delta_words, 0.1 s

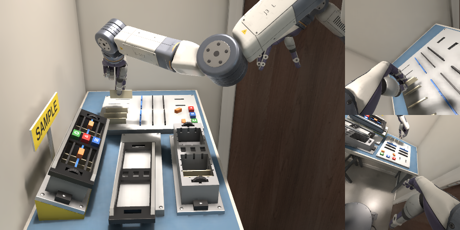R 360 333 1071, 9 98 -18, -97 13 20, 96, tips 15 -12 123, 21 106 124, 4 106 125, -13 107 122, -28 104 102. L -166 393 990, -9 100 0, 6 0 -100, 0, tips 15 -40 125, 23 -53 126, 6 -54 125, -10 -43 56, -22 -42 51. Base. Camera 470, 0 44 90, 100 -1 0

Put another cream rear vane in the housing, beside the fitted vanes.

R right 0 L right 13 near 20 open 1t502487496i499508497m500505498r500500500l500500500 B500500500
